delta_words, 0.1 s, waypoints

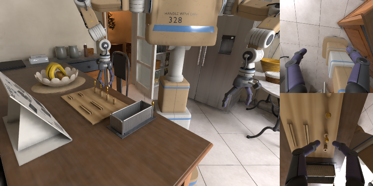R -199 356 904, 0 100 0, 69 0 72, 33, tips 0 -25 146, 0 24 146. L 482 350 666, 0 100 0, -98 0 -19, 113, tips 0 65 146, 0 -65 147. Base. Camera 481, 1 42 91, 100 -3 0

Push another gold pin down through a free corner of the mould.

R right 1 near 1 close 1t500500500i500500500 L right 1 ccw 1 close 1i500500500 B500500501
